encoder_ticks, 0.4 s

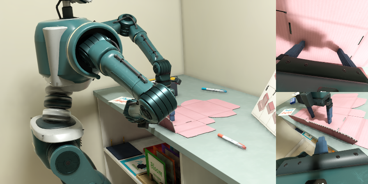R joints 30 66 -94 140 -34 -39 77, 289 -98 841, 62 61 -50, 70 -71 0, 0. L joints 97 7 -126 95 95 -55 84, 403 10 815, 0 0 -100, 0 -100 0, 110. Torso joints 391. Base. Camera -323 -1408 1338, 38 89 -25, 91 -41 -8
2389,2804,981,3637,1664,1610,2927,0,3155,2132,616,3135,3126,1425,3006,110,391,0,0,2048

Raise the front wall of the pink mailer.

2390,2804,981,3637,1665,1610,2927,0,3160,2140,621,3138,3132,1419,3021,110,391,0,0,2048
